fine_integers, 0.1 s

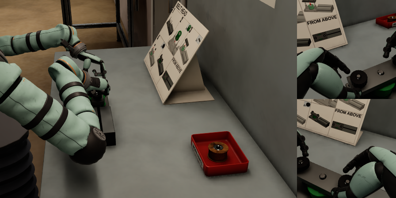R 441 6 79, 24 53 -81, 91 -41 0, 22, tips 12 15 104, 13 62 105, 6 37 62. L 482 100 80, -25 -54 -81, -91 42 0, 21, tips 13 -16 104, 13 -62 105, 5 -36 62. Base. Camera -77 -1032 664, 50 73 -47, 82 -57 0
44108,629,7893,-22799,-14673,-7311,2175,1238,1499,10447,1269,6204,10549,550,3665,6220,48196,10031,8018,13886,-21646,4542,2062,1292,-1587,10439,1286,-6185,10546,532,-3633,6197,0,0,0

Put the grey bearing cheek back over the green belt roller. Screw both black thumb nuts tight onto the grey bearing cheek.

43587,235,7911,-22789,-14651,-7350,1869,1416,1745,10416,1284,6112,10469,549,3666,6231,47676,9595,8115,13889,-21655,4518,1946,1201,-1703,10473,1241,-6174,10513,529,-3635,6209,32,28,3
